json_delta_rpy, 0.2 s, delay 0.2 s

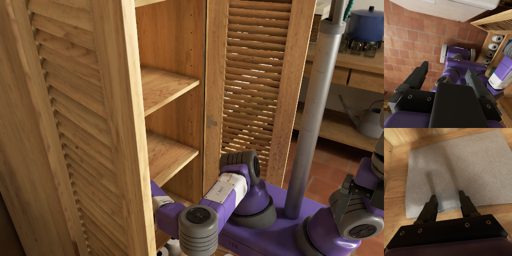R 264 -565 805, 0 -68 -73, -100 0 0, 52. L 290 200 1164, 0 0 -100, 0 -100 0, 94. Camera 800 161 1610, -71 -48 -51, -56 83 0

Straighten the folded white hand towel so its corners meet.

{"right": {"position": {"x": -4.8, "y": 0.0, "z": -0.1}, "rotation": {"roll": 0.3, "pitch": 0.2, "yaw": 0.0}, "grip": 0.78}}
